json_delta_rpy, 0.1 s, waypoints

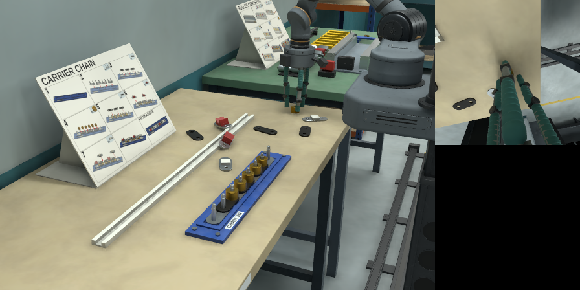R 395 -277 878, 1 0 -100, 49 -87 0, 46. Base. Camera -81 1454 1471, 37 -84 -39, -91 -41 0

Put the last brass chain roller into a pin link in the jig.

{"arm": {"position": {"x": 0.2, "y": -0.1, "z": -8.0}, "rotation": {"roll": -0.3, "pitch": 0.3, "yaw": 0.6}}, "base": {"forward": 0.0, "left": -0.4, "turn_left": 0.0}}
